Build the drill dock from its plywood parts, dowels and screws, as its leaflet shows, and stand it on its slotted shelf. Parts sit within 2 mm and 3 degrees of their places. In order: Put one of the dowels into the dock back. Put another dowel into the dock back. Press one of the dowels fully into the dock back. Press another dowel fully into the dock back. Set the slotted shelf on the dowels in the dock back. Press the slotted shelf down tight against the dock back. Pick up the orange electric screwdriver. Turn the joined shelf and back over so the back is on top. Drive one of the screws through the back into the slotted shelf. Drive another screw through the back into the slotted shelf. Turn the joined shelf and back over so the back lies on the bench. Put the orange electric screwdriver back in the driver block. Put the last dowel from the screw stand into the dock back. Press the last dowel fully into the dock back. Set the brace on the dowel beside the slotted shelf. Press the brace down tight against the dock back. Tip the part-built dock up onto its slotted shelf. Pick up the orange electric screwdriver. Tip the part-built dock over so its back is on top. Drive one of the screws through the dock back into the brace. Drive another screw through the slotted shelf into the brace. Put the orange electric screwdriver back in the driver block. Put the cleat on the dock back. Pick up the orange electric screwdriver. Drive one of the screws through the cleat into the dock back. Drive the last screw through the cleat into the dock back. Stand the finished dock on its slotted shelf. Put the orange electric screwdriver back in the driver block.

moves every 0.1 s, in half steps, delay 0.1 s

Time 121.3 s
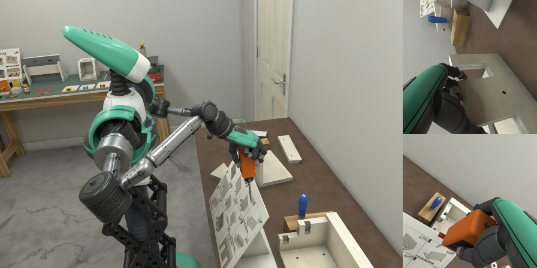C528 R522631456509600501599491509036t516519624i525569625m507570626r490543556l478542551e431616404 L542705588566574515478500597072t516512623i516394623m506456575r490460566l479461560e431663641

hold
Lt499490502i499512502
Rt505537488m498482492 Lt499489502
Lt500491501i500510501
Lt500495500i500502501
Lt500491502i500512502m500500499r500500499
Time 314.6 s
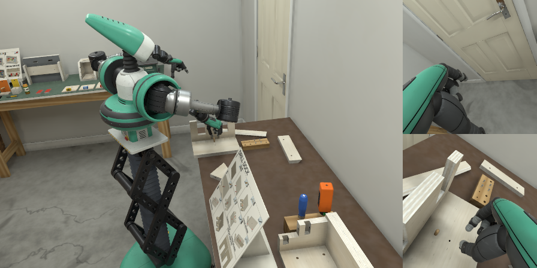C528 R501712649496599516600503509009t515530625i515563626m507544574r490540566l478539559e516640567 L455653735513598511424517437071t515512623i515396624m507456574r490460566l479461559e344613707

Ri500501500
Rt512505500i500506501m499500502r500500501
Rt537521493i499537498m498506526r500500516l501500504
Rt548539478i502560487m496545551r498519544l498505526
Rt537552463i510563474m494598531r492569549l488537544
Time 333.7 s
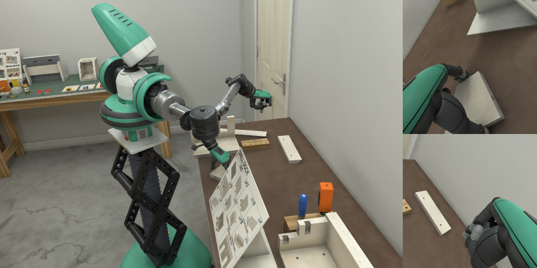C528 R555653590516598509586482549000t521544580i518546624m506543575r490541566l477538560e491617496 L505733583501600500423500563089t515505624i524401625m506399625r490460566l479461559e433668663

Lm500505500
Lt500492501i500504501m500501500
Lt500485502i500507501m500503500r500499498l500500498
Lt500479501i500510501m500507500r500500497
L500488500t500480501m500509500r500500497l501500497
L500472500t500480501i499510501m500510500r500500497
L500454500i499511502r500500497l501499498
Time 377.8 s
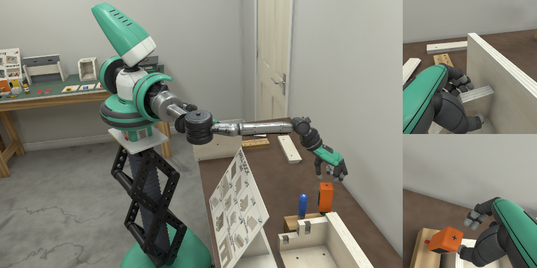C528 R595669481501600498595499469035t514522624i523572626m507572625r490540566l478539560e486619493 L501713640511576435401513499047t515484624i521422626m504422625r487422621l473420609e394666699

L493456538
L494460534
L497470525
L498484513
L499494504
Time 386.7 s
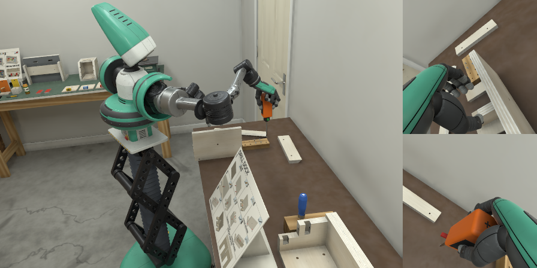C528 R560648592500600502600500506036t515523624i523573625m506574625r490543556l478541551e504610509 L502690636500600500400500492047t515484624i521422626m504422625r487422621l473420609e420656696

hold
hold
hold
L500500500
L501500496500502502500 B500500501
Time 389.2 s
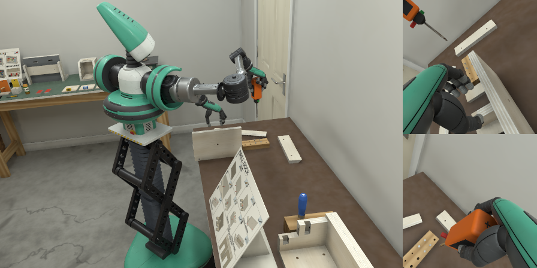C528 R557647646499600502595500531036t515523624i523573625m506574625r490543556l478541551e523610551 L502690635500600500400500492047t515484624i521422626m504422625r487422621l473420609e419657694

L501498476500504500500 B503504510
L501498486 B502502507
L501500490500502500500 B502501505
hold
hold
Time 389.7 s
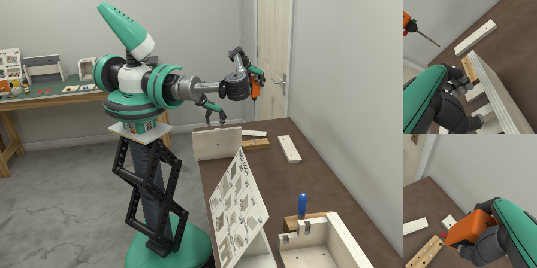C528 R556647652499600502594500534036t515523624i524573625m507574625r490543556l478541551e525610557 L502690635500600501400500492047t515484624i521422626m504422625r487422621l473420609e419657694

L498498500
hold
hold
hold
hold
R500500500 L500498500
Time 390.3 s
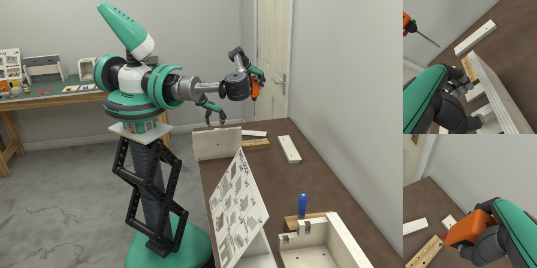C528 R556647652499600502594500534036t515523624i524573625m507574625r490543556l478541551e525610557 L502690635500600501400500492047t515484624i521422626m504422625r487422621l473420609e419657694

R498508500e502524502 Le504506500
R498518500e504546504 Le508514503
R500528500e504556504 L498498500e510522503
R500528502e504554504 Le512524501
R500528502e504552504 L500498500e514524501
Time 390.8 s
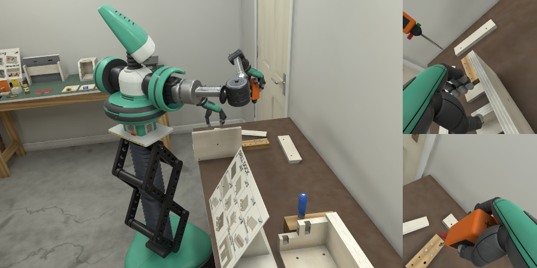C528 R556652652499600502594500534036t515523624i524573625m507574625r490543556l478541551e526618558 L502690635500600500400500492047t515484624i521422626m504422625r487422621l473420609e420660694

R498524500e504550504 Le512522501
R498518498e502542504 Le510518501
R498508500e502528504 L498498498
Re502514504
L500498500
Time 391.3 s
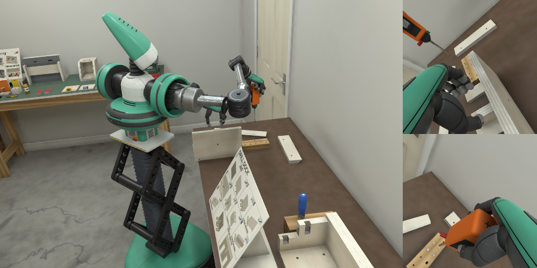C528 R556658652499600502594500534036t515523624i524573625m507574625r490543556l478541551e527630559 L502690635500600500400500492047t515484624i521422626m504422625r487422621l473420609e422666694

hold
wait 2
E505496
E525483
L498500500 E552464
E572450
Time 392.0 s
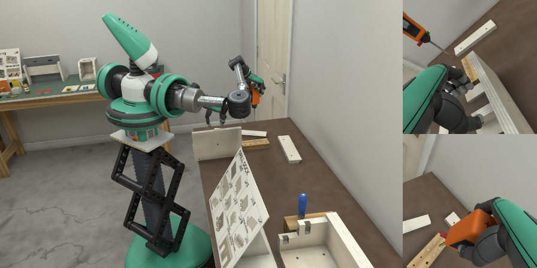C528 R556658652499600502594500534036t515523624i524573625m507574625r490543556l478541551e527630559 L502690635500600501400500492047t515484624i521422626m504422625r487422621l473420609e423665694

E571450
E549466
hold
Rt505534488
hold
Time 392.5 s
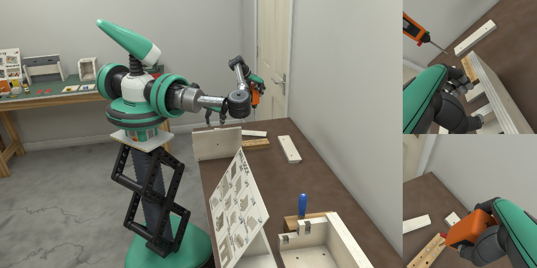C528 R556658652499600502594500534036t515523624i524573625m507574625r490543556l478541551e527630559 L502690635500600501400500492047t515484624i521422626m504422625r487422621l473420609e422665694

hold
hold
hold
L498518499e499494508
L497538501e493492515
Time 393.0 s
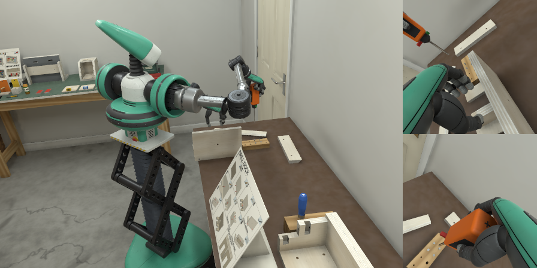C528 R556658652499600502594500534036t517523624i524573625m507574625r490543556l478541551e527630559 L502690635500600501400500492047t515484624i521422626m504422625r487422621l473420609e422665694

L498550504e487510505
L499554502
Rt502534487m499484495 L498556499
L497554501499498497500
L497548501
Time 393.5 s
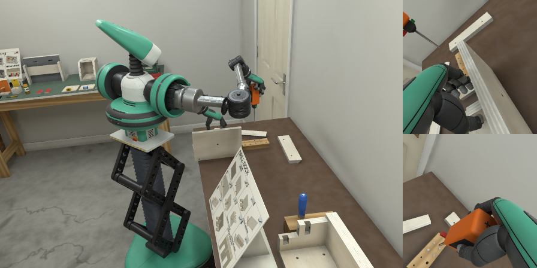C528 R556658652499600502594500534036t517523624i524573625m507574625r490543556l478541551e527630559 L502703635500600501400500492047t515484624i521422626m504422625r487422621l473420609e420668695

R498496499 L497544501500500500500
L500542500
L500544500
L500542500
L500540500
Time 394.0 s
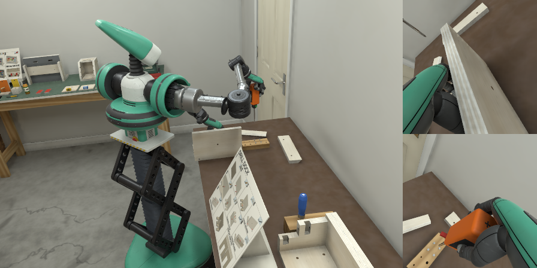C528 R556658652499600502594500534036t516523624i524573625m507574626r490543556l478541551e527630559 L502716635500600500400500492047t515484624i521422626m504422625r487422621l473420609e416673694

L498538499
L498530499
L500518500e499500502
hold
hold
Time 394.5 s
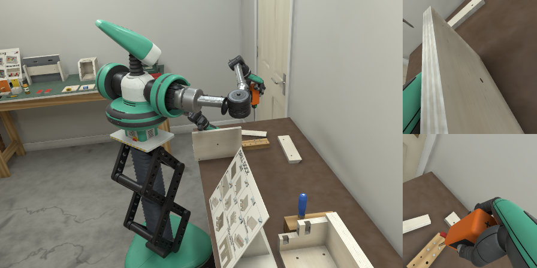C528 R556658652499600502594500534036t516523624i524573625m507574626r490543556l478541551e527630559 L502724635500600500400500492047t515484624i521422626m504422625r487422621l473420609e415675693

hold
hold
Rt501534488 Lt500497500i500503500m500503500r500503500l500502500
Lt500495500i500505500m500505500r500505500l500505500
Li500505500m500505500
Lt500496500i500506500m500505500r500505500l500505500
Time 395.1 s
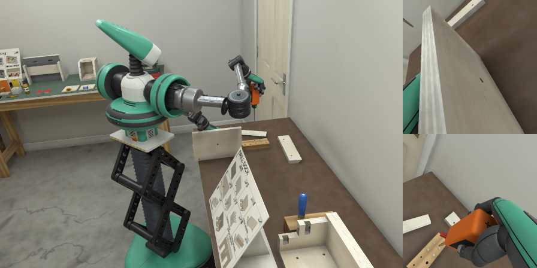C528 R556658652499600502594500534036t515523624i524573625m507574626r490543556l478541551e527630559 L502724635500600500400500492042t515482624i521424626m504425625r487424621l473422609e415675693

Lt500497500i500506500m500505500r500505500l500505500
Lt500497500i500506500m500505500r500505500l500505500
Lt500497500i500506500m500505500r500505500l500505500
Lt500496500i500506500m500505500r500505500l500505500
Li500506500m500505500r500505500l500505500
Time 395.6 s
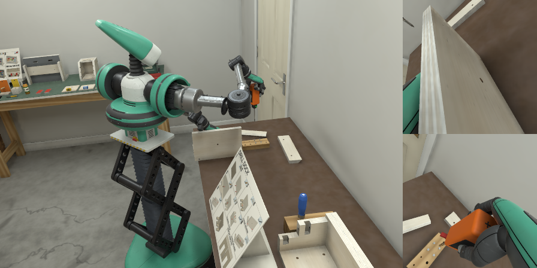C528 R556658652499600502594500534036t515523624i524573625m507574626r490543556l478541551e527630559 L502724635500600500400500492029t515477624i521434626m504433625r487432621l473430609e415675693

Lt500496500i500506500m500505500r500505500l500505500
Lt499496500m500505500r500505500l500505500
Lt499496500i500501499m500505500r500505500l500505500
Lt500496500m500500499r500505500l500505500
Lt500498500m500499499r500499500l500505500
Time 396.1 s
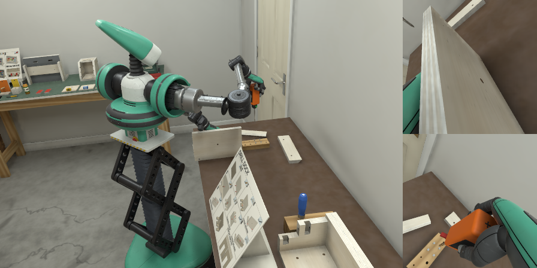C528 R556658652499600502594500534036t515523624i524573625m507574626r490543556l478541551e527630559 L503724635500600500400500492017t515471624i521439626m504439626r487439622l473438609e415675693

Lt501487496i500510497m500505498r501503499l500505500
Lt503473490i499517495m500510497r501505498l500502499
Lt505463482i499522491m500512495r501507498l501504499
hold
Li498521491m501511495l501503499
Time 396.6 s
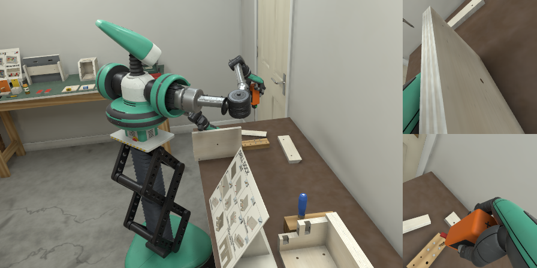C528 R556658652499600502594500534036t515523624i524573625m507574626r490543556l478541551e527630559 L503724635500600500400500492013t515469624i521441625m504441625r487441622l472441609e415675693

Rt504534488 Ll501503499
hold
hold
L498494504494498499500
L497488507487498499500
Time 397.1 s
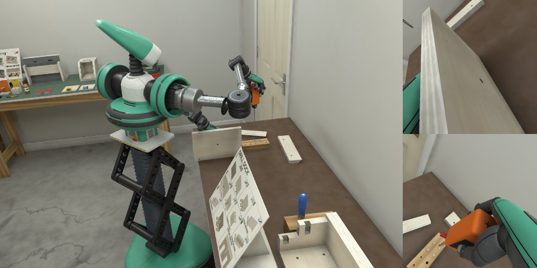C528 R556658652499600502594500534036t515523624i524573625m507574626r490543556l478541551e527630559 L502724635500600500400500493013t515469624i516441625m504441625r488441622l472442609e415675693

L498484510486498498500t504464483i504522491
L499480511484498497500
L499478511483500499500t501464483i504524490
L498478510483500499500
L499474513481500498500
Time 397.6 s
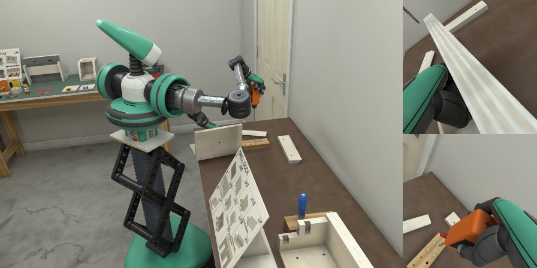C528 R556658652499600502594500534036t515523624i524573625m507574626r490543556l478541551e527630559 L502722637501599487400500492012t518467624i517440626m504441625r488444621l473444609e410675697

L497476512481500498500t499465483
L499478513484500497500
L498482514484500497500
L498482514481500498500
L496482514481500498500
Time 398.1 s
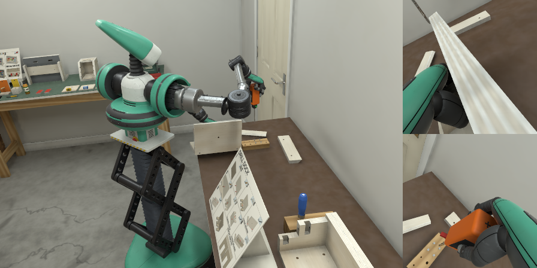C528 R556658652499600502594500534036t515523624i524573625m507574626r490543556l478541551e527630559 L502718640503596472400501492012t517468624i519440626m504441625r488443621l473444609e405676701

L496482514483500499500t498465483m500511495
L497484516483500499500
L497484516483500499500
L497486516483500499500
L498484514481500498500
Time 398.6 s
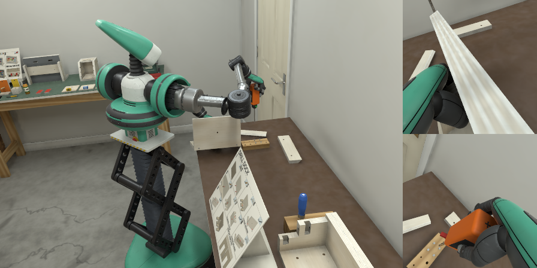C528 R556658652499600502594500534036t515523624i524573625m507574626r490543556l478541551e527630559 L501715643504590457400501492012t516468624i519440626m504441625r488443621l473444609e400676704

L497486516481500498500
L496488518483500499500e485494513
L498488519483500499500e487494514
L499488517483500499500e487496509
L496488518481500498500e486498507
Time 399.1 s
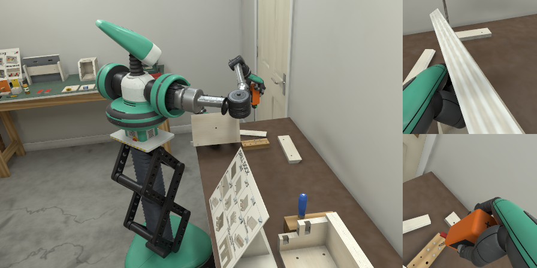C528 R556658652499600502594500534036t515523624i524573625m507574626r490543556l478541551e527630559 L501712647506582443400501492012t515468624i519440626m504441625r488442621l473444609e395675707

L496488518481500498500e486498507
L496490518483500499500
L496490518483500499500
L498490519483500499500
L498492519483500499500t499464482i501523490r500503499
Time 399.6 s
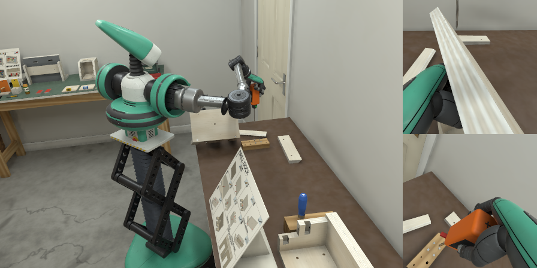C528 R556658652499600502594500534036t515523624i524573625m507574626r490543556l478541551e527630559 L501710651507571430400501492013t515469624i519441626m504441625r488442621l473444609e391675708

L496492518483500499500
L496494518483500499500i502524489
L496494518483500499500
L496496518483500499500
L498494519483500499500t504463483i499519492
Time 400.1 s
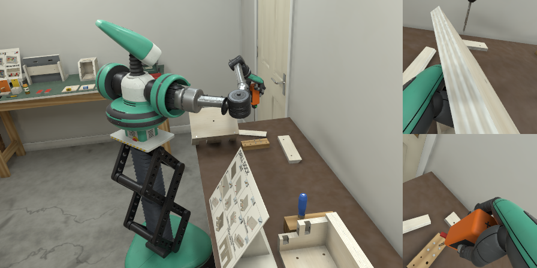C528 R556658652499600502594500534036t515523624i524573625m507574626r490543556l478541551e527630559 L500709656508559420400501491013t511469624i521442626m504442625r487442622l472443609e389678707

L498494519483500499500i498517493m501510496
L496496518483500499500
L497496516483500499500
L497498516483500499500t506463483i498518492l501503499
L496498518483500499500
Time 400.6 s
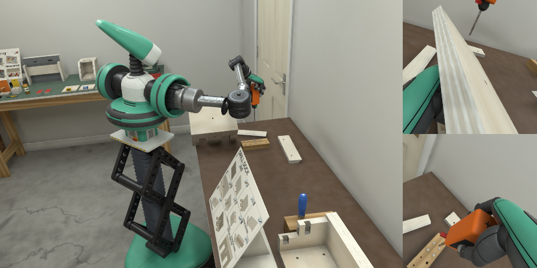C528 R556658652499600502594500534036t515523624i524573625m507574626r490543556l478541551e527630559 L500708660509546411400501491013t511470624i522442626m504442625r487441622l472442609e387681703

L496500518483500499500e501506492
L496502518483500499500t507463482i500520491e504506491
L496504518483500499500e505508489
L497504516483500499500
L495504515483500499500i498518492
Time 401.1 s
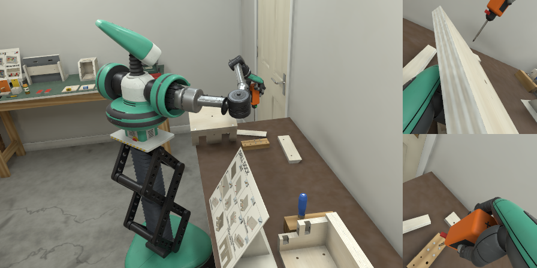C528 R556658652499600502594500534036t515523624i524573625m507574626r490543556l478541551e527630559 L500708665509530405400502491013t512470624i522442626m504442625r487441622l473442609e388684700

L495506515483500499500
L495506515483502499500
L496508514485502500500t507463483m500510495r500503499
L497508512485500500500
L496508509487500500500
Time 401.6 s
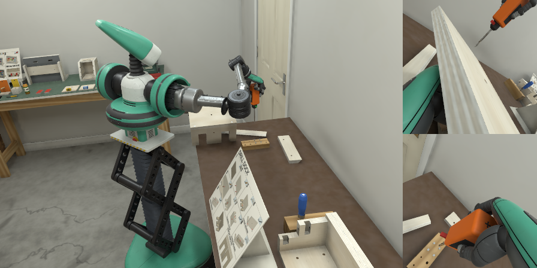C528 R556658652499600502594500534036t515523624i524573625m507574626r490543556l478541551e527630559 L499709670509515401400502491013t513469624i522442626m504442625r487441622l473442609e391686697

L497508507490500502500
L498506504493500501500
L497506503493500501500
L497506501493500501500
L497506501495500502500t508463483
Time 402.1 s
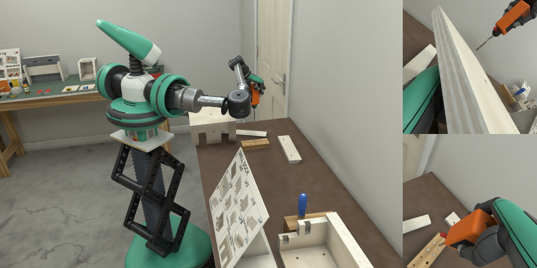C528 R556658652499600502594500534036t515523624i524573625m507574626r490543556l478541551e527630559 L499709673510505401400502490013t513469624i522442626m503441625r487441622l473442609e393686695

L497506501496502500500
L498506499496502500500
L499504497
hold
L498502495501500503500
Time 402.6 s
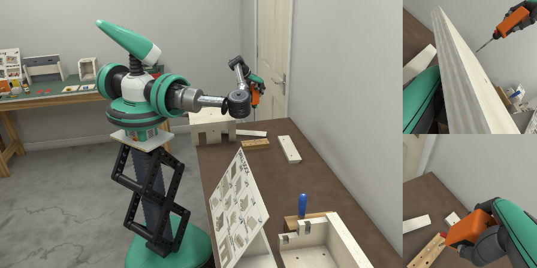C528 R556658652499600502594500534036t515523624i524573625m507574626r490543556l478541551e527630559 L499710674509499400400503491013t514469624i522442626m503442625r487441622l473442609e396686693

hold
hold
L499504497499500502500
L498506499497500501500
L498506499495500502500
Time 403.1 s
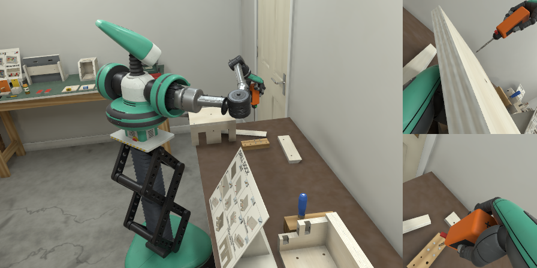C528 R556658652499600502594500534036t515523624i524573625m507574626r490543556l478541551e527630559 L499710674509499400400502491013t514469624i522442626m503442625r487441622l473442609e396686693

L498506499495500502500
L498506499495502502500
L498504499t509463482l501503499
L500502500497500501500
L500502500496500500500
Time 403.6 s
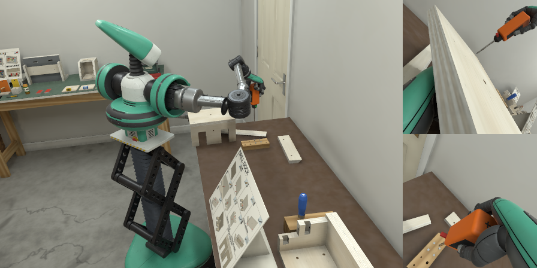C528 R556658652499600502594500534036t515523624i524573625m507574626r490543556l478541551e527630559 L498711675509494401400502491013t514470624i522442625m503442625r487441622l473443609e398686692

L500502500496500500500
L499502502495500502500
L499502502
L500502500497502501500
hold
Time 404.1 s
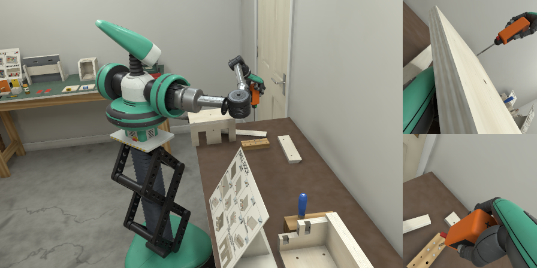C528 R556658652499600502594500534036t515523624i524573625m507574626r490543556l478541551e527630559 L498711677510489401401502490013t514470624i522442625m503442625r487441622l473443609e399686691

hold
L499500497
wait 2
L500500496504500502500
L501500494505500502500
L500500491505500502500
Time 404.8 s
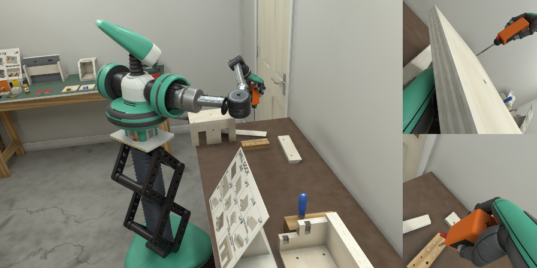C528 R556658652499600502594500534036t515523624i524573625m507574626r490543556l478541551e527630559 L498712677510488401401502490013t514470624i522442625m503442625r487441622l473443609e400686691

L500500491505502502500
L501500494
hold
hold
R498514499
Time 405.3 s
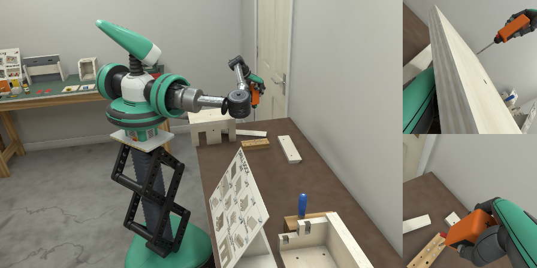C528 R556658652499600502594500534036t515523624i524573625m507574626r490543556l478541551e527630559 L498711676509491401400502491013t515470624i522442625m503442625r487441622l473443609e399686692

R499534497
R499544497
R499544497
R498546499
R496548498 Lt509462482i497519492m501511495r500504499
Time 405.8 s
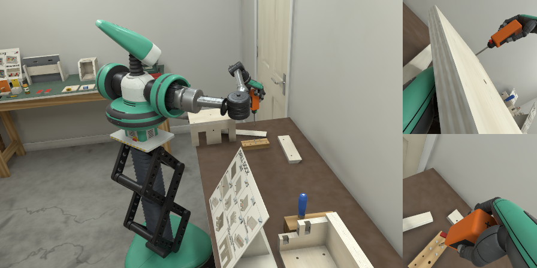C528 R556667652499600502594500534036t515523624i524573625m507574626r490543556l478541551e526631557 L498711676509491401400502491013t515470624i522442625m503442625r487441622l473443609e399686692

R498546499
R498544499499500502500
R498540499
R498530499 L502500496501500503500
R499516497
